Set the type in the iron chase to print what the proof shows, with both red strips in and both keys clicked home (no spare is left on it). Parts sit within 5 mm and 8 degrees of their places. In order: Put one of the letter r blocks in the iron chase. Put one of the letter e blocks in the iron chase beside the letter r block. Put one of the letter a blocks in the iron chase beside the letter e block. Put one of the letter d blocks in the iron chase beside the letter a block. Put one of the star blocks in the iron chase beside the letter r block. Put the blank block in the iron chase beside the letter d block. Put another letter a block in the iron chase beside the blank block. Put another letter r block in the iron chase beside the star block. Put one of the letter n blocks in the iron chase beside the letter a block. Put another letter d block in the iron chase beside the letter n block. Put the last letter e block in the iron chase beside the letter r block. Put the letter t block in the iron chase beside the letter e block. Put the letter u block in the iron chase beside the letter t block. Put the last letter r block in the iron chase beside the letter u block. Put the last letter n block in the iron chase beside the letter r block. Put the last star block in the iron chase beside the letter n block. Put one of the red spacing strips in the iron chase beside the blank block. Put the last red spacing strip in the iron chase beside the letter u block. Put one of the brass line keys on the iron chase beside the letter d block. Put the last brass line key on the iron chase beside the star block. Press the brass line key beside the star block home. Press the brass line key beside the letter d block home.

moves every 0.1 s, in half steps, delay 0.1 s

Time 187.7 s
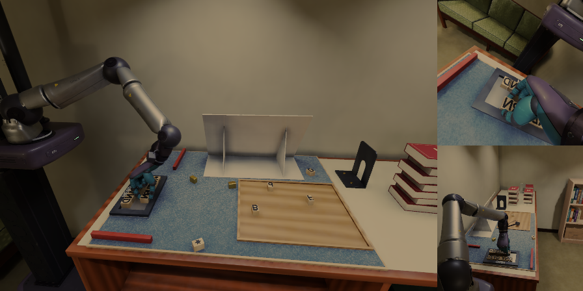C526 R433623406506598480401508510015t515525624i515565626m507545563r490542556l478542551e403526469

R499494498t500496500i500504500
R499478498t500492500i500510499m500499503r500499502l500499501
R499458498500498500500i500510499m500499506r500497503l501497503
R505446492501486502500t500497500i500506500m500500507r500499506l500499504
R511444483503470501500i500501500m500500506r500499504l500499503
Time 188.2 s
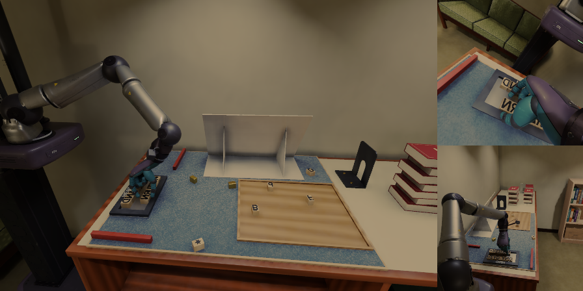C526 R433620406506598480401508510026t515518624i515575625m507544565r490541558l478541552e403524469

R524460470504442502500m500500506r500500503l500501504
R535476458504418502500r500500502l501499504
R545490452505398504500r500500502l501499504
R549496447503390505500r500500502
R550498446503386505500r500500502
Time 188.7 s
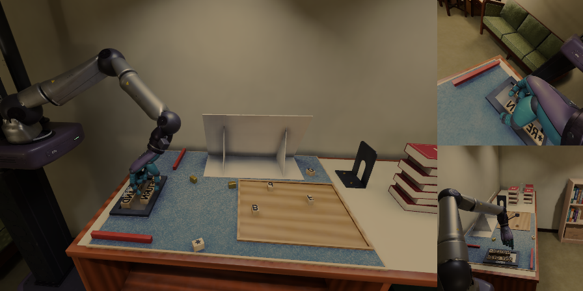C526 R439612400512598488406507466027t515518624i515576625m507543574r490540563l479539558e400518470

R552498444501386504500r500500502
R552498444501386504500
R552500444499386506500
R553500446499384506500
R553500446498384504500
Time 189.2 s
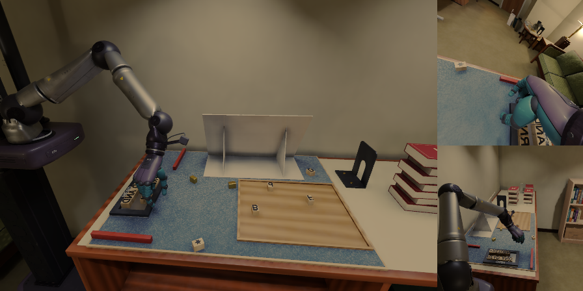C526 R451612389513599501463506407027t515518624i515576625m507543574r490540566l479539559e398511466

R553500446498386504500
R554500448497386502500
R553500449496388501500
R551498450496392501500
R549496451494394499500e446490289
